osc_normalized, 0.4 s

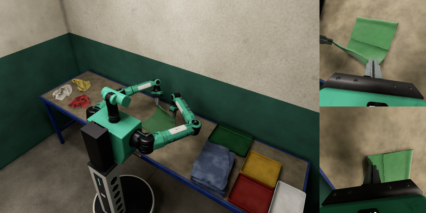R 648 -126 127, -10 1 -100, -99 10 10, 3. L 695 95 141, -42 -33 -84, -5 94 -34, 3. Base. Camera -679 -877 1470, 64 44 -63, 57 -82 0

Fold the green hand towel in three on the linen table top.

[-0.281, 0.025, -0.026, -0.022, -0.212, 0.001, 0.91, -0.315, 0.025, -0.024, -0.022, -0.140, -0.001, 0.90, 0.000, 0.000, 0.000]
